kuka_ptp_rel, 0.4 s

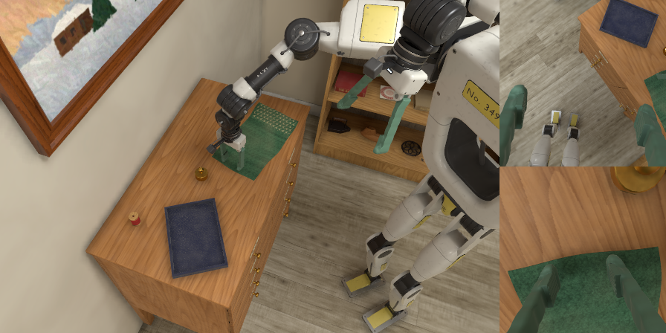R joints 94 37 -123 56 -58 16 -96, 580 -489 40, -1 -1 -100, 51 -86 0, 56. L joints 157 -10 -104 72 -84 45 170, 444 -56 614, 32 0 -95, 0 -100 0, 124. Torso joints 589. Camera 894 368 1242, -24 -54 -81, -91 41 0

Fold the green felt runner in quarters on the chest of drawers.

R: PTP_REL {A1 -2.56, A2 -1.27, A3 -0.25, A4 -2.91, A5 1.88, A6 0.56, A7 -0.52}
L: PTP_REL {A1 0.00, A2 -0.10, A3 -0.05, A4 -0.13, A5 0.00, A6 0.05, A7 -0.06}
